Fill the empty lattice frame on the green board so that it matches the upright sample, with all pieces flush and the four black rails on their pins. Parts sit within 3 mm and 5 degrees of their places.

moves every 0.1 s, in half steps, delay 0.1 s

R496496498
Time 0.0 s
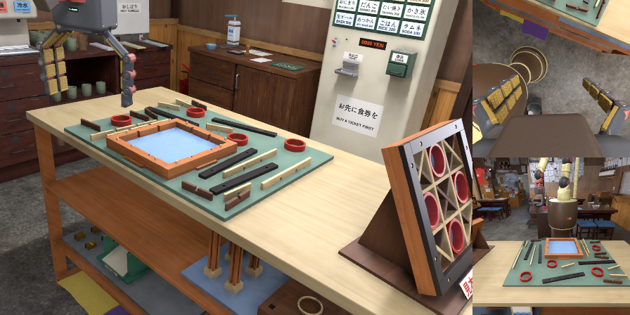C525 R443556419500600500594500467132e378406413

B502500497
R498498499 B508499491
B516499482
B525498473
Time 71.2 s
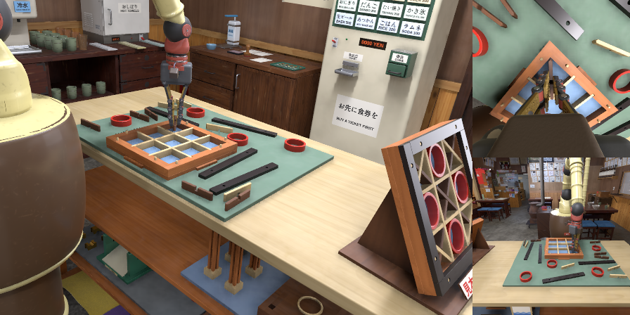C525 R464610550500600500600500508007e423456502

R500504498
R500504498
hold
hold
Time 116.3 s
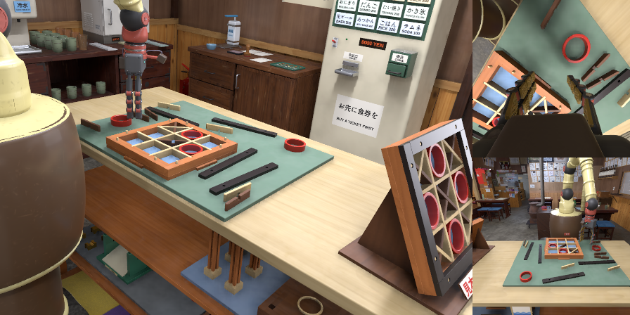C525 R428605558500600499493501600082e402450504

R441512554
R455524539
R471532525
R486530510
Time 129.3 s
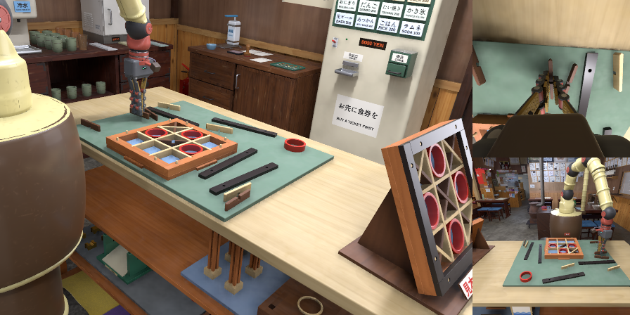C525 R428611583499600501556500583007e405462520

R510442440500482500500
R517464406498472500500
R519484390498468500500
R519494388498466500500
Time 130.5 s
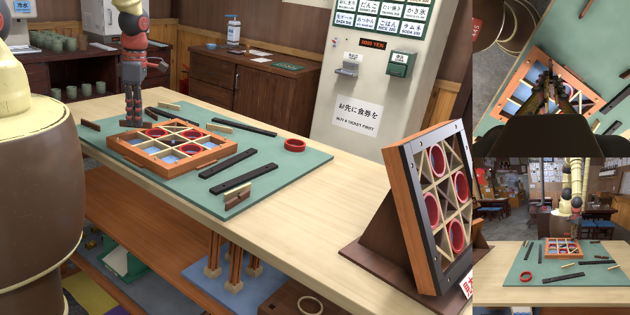C525 R438605525499600501497499600007e407444485

R505518468
R502518488
R500510496
hold
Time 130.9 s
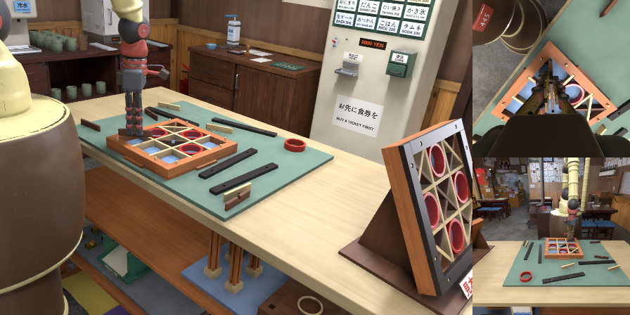C525 R438609521499600499493500600007e410446486

hold
hold
hold
hold
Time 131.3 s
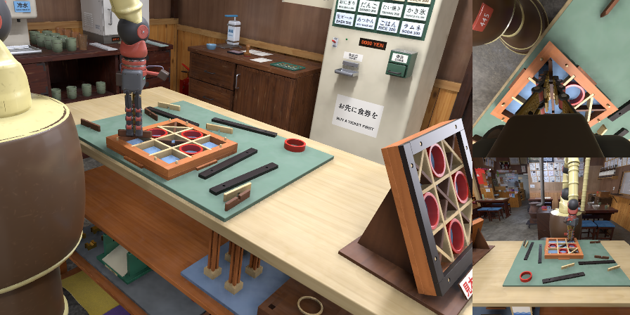C525 R438609521499600500493500600007e409446486

hold
hold
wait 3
R500500498
R500504498
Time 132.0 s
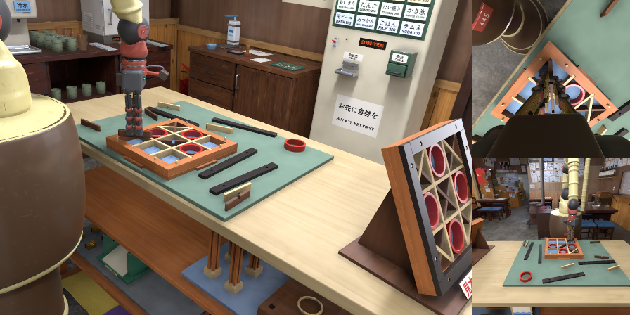C525 R438609521499600500493500600007e410446486

R500504498
R500504498
R500504498
R498506498
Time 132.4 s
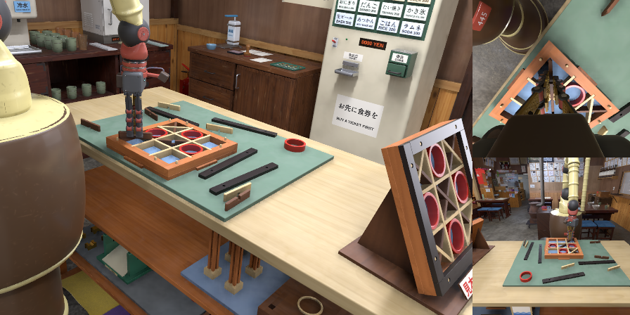C525 R438610521499600500493500600007e410447487

hold
hold
hold
R500504496
R500512496
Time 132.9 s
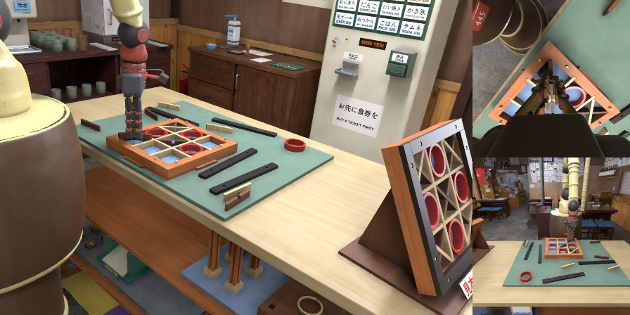C525 R438611521499600500493500600007e411448487

R500516498
R502514498
R500508498
R500502496500498498514
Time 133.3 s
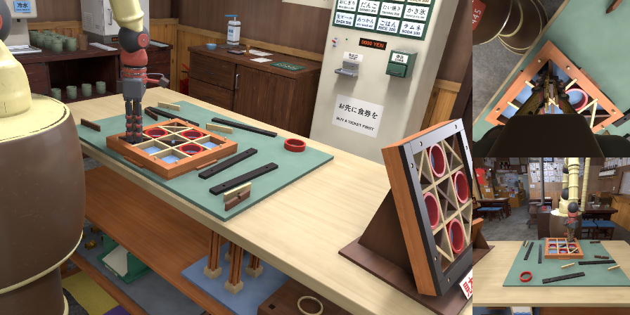C525 R438615521499600500493500600007e413450489

R498498498500498498510
R500498498500500500500
hold
hold
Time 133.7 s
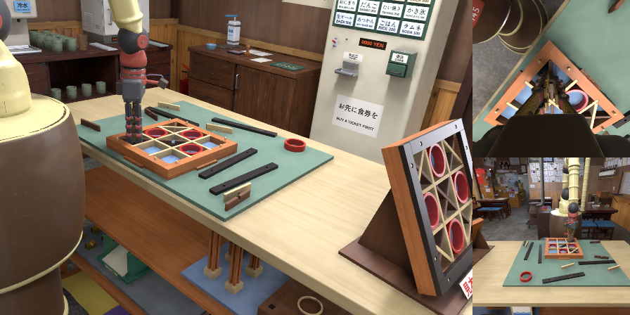C525 R438615521499600499492501600010e413450490

hold
hold
hold
R498484496
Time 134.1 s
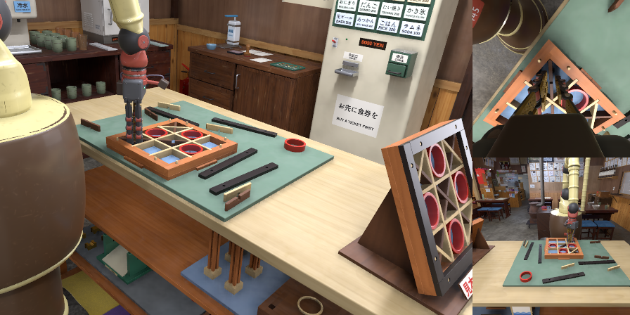C525 R438615521499600499492501600018e413450490

R496468498
R486452508502506500500
R471446523502514500505
R445462543500524500500
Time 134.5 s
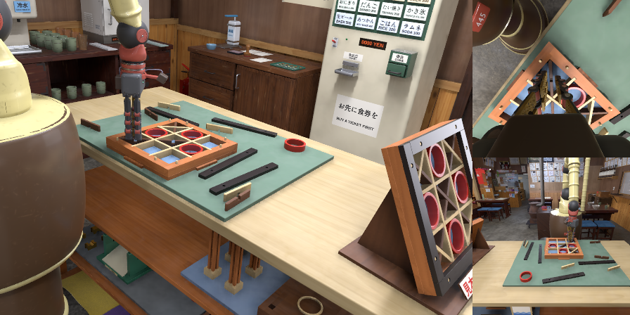C525 R436608522500600500495500600018e407445485

R424482558498534500500
R412496568500540502500
R410498570502542502500
R410500568502542502500
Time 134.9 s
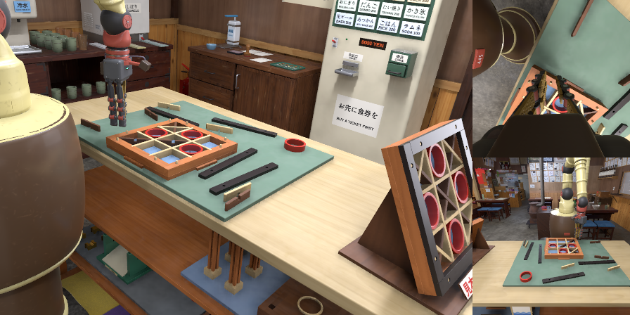C525 R421605534500600500520500598023e398444491

R410498566502540502500
R416500564502538502500
R422504558502536502500
R439518544502528502500
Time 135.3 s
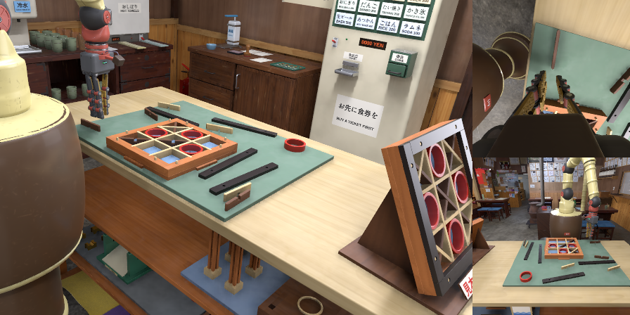C525 R403605548501600500546500589023e389446499

R457526531502520502500
R476528515
R490522506500504504500
R498514500502502502500
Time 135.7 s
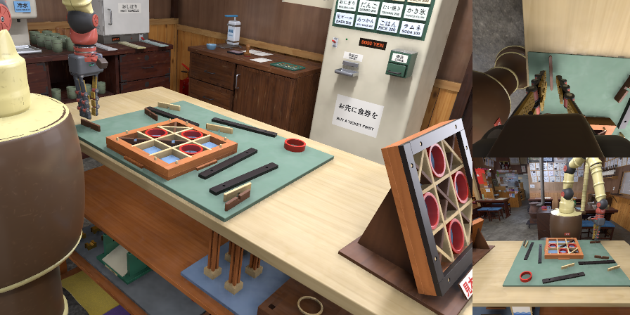C525 R394611554500600500557500582023e387450505

hold
hold
hold
R500504496
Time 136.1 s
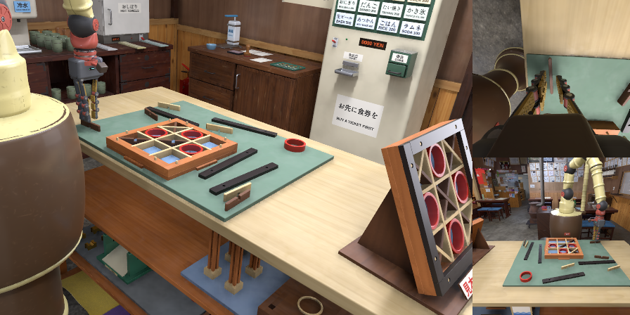C525 R394612554500600501557500582023e387451505

R502510496500500502500
R502514496
R502514496
R500510496
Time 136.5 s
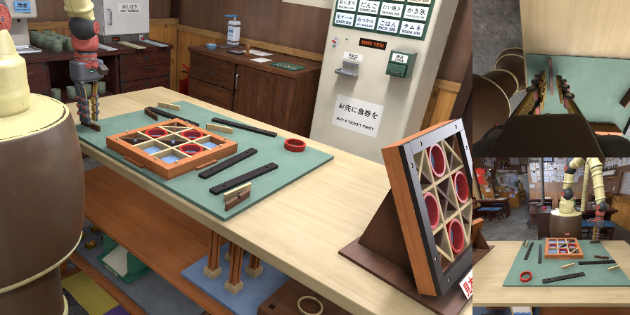C525 R395615554499600500557500582023e388453507

R500506498
hold
hold
hold
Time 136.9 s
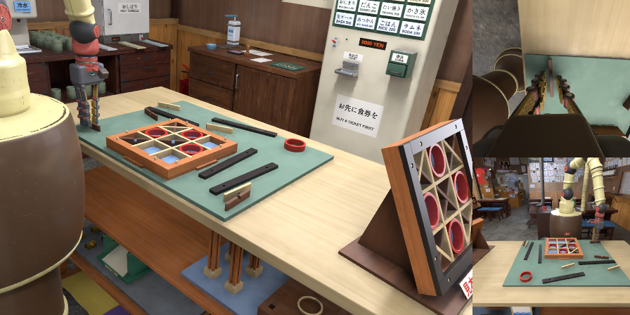C525 R395616554499600500557500582023e388453508

R500496496500500500478
hold
hold
hold
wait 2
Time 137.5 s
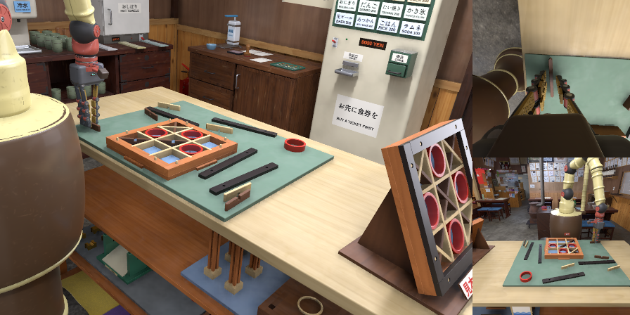C525 R395616554499600500557500582015e388453508

hold
hold
hold
hold
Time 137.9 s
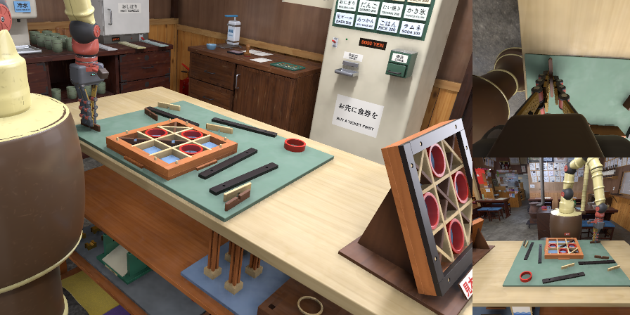C525 R395616554499600500557500582008e388453508

hold
hold
R500484498
R502468498
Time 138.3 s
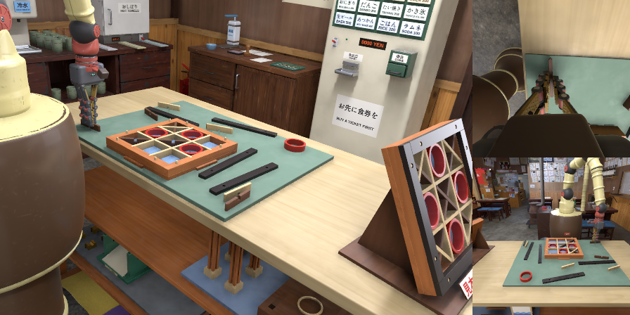C525 R395616554499600500557501582007e388453508

R510444494500502500500
R524434485500508500500
R555444471500520500500
R585466458498530500500
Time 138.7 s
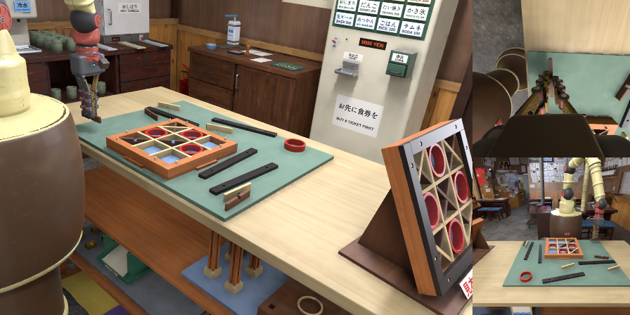C525 R398605553499600501561500580007e390445498

R603484453498536500500
R607494451498538500500
R605498449498538498500
R603498449498538498500
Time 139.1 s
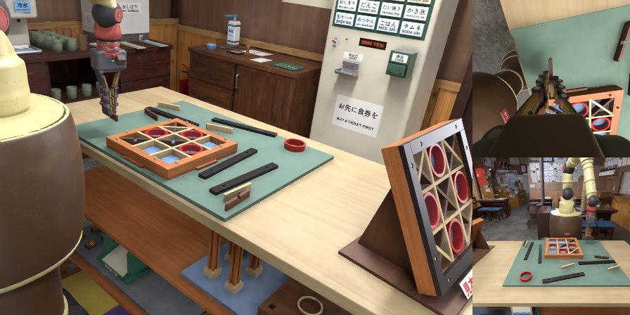C525 R422603542497600501581502559007e400444493

R603496449498538498500
R605498449498538498500
R605498449498538498500
R603500451498538498500
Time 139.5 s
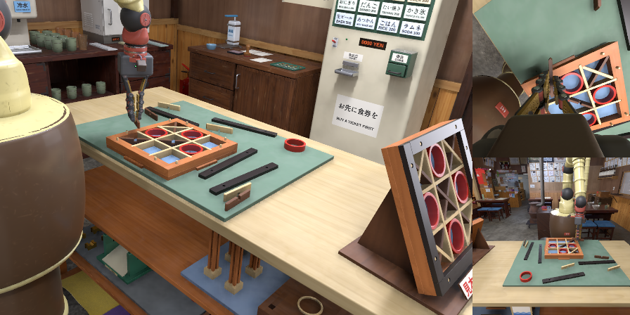C525 R441603534497600501592502538007e411445489

R599498453498536498500
R591500454498532498500
R575506464498526498500
R555514473498520498500
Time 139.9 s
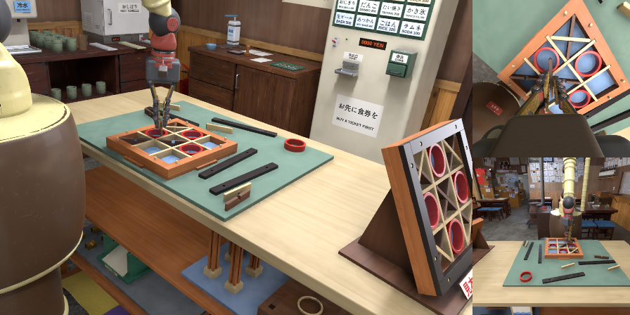C525 R462603524497600501599503513007e420447485

R530518485498512498500
R510518492
R500510498
hold
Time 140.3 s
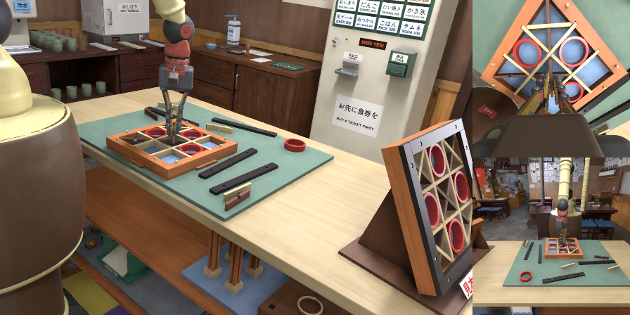C525 R466607522498600500600502508007e424450486

hold
hold
R500498498
hold
hold
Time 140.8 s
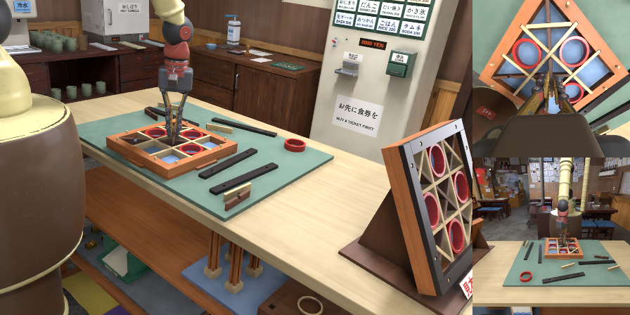C525 R466607522498600500600502508007e424450486

hold
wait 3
R498500498506500500500
R498502496512500500500
R498502494510500500500
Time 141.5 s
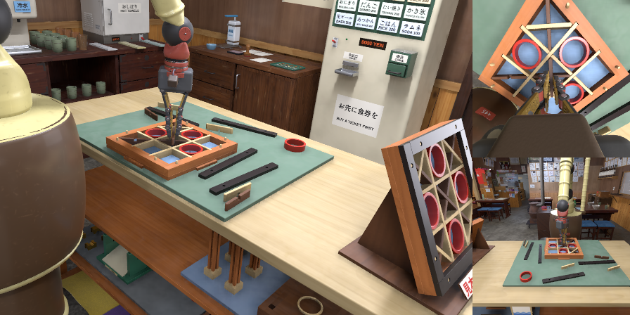C525 R466608522498600504600502508007e424450485

R500500496
R500502500
R500504500
R498504500
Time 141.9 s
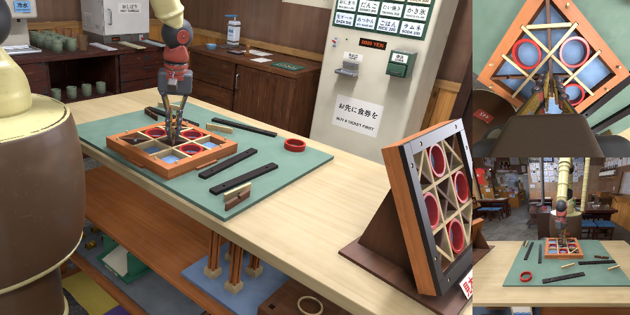C525 R466609522498600506600502508007e425450485

R498504498
hold
hold
hold
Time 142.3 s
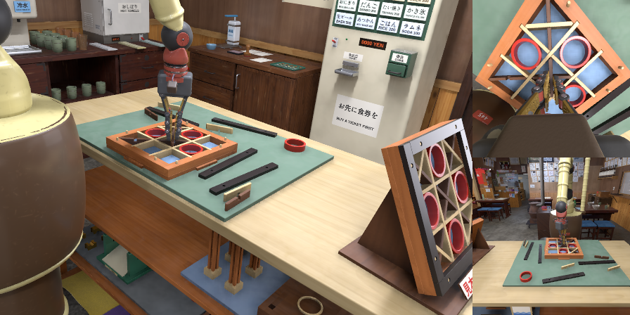C525 R466610522498600506600502508007e425451485

R500502498
R500506498
R500506498
R498502500
R498500498
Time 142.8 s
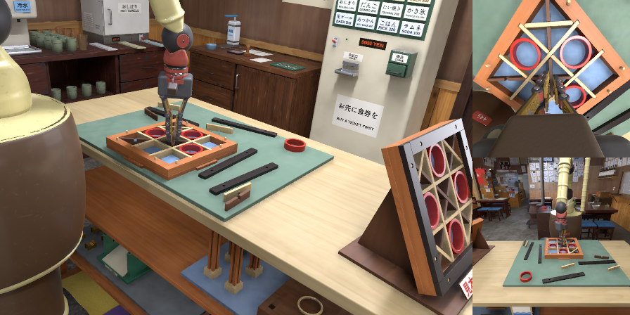C525 R466611522498600506600502508007e426452486

hold
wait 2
R498498498500500500514
R498498498502500500510
hold
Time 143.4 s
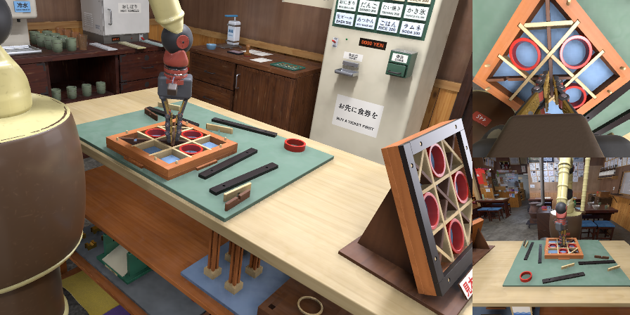C525 R466611522498600506600502508007e426452486

R500496498500500500500
hold
hold
hold
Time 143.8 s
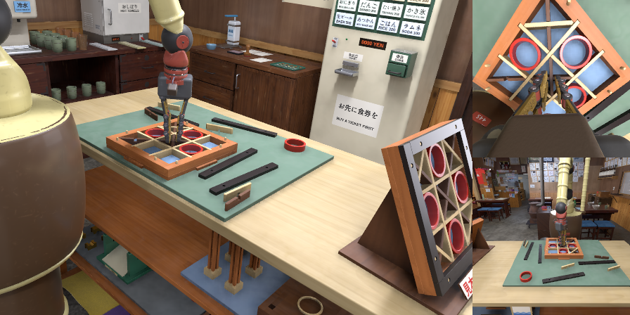C525 R466611522498600506600502508018e426452486

hold
R498488500
R498476504500498500505
R495466524500492500500
R491464546500484500500
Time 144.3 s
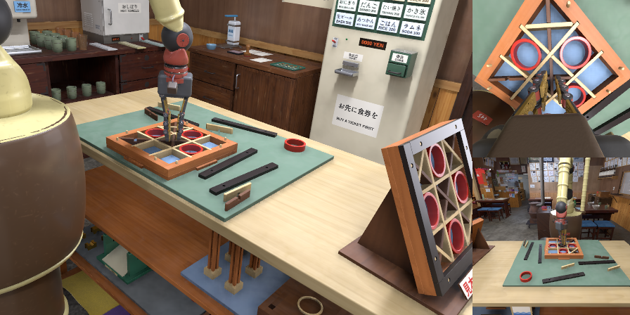C525 R466609523498600506600502509018e424450485

R486476574498474500500
R484490592498468500500
R481496604500466500500
R481496604500464498500
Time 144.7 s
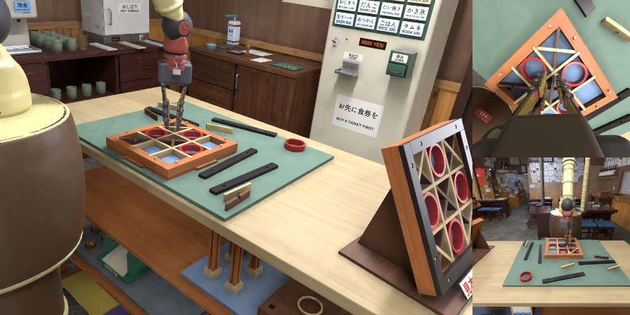C525 R463605539497600504596502528023e422451494

R481496604500464498500
R481496604500464500500
R481498602500464500500
R481498602502464498500
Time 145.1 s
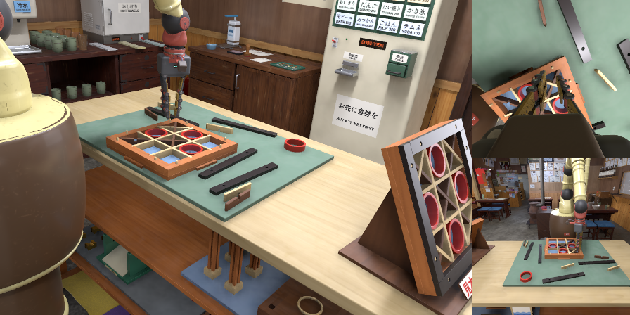C525 R459605561497600502586502552023e420457507

R481498602502464498500
R483496604502464500500
R483496602500466500500
R483496602502466498500
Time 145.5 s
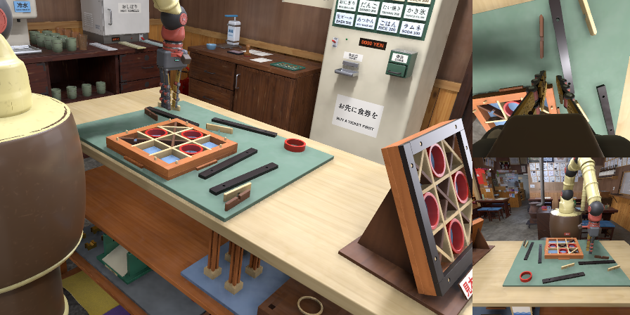C525 R455605583497600500569502572023e418464519

R481496602502464498500
R481496600502464498500
R483500594502468498500
R486506584502472498500
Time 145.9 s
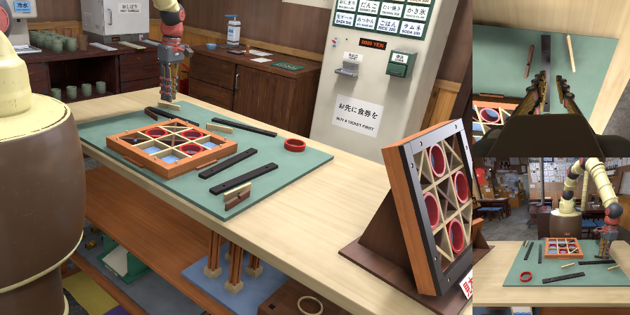C525 R451605605499600499549501587023e416473530

R488518562502478500500
R493526540502484500500
R496526518
R500518506
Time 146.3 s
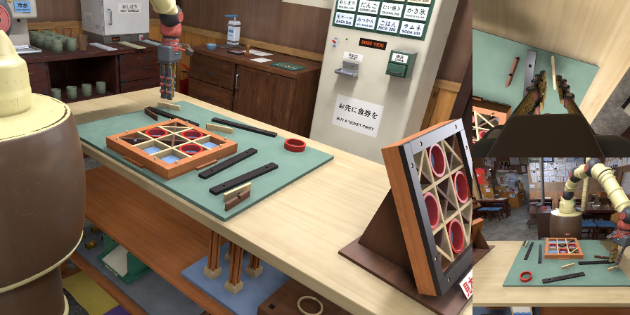C525 R449610618499600499536501593023e415482537

R500508500
R500502496502500500500
hold
R500498496
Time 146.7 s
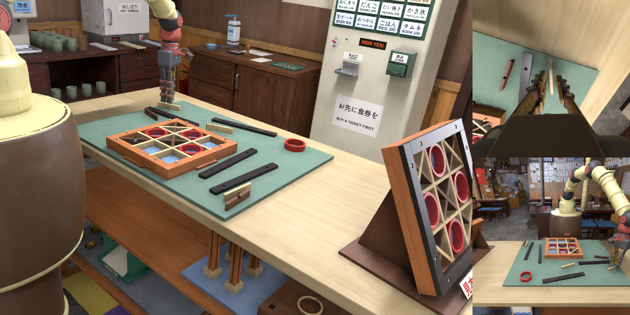C525 R448612618499600500536500593023e415483537

R500498498
hold
hold
R500500496500498500500
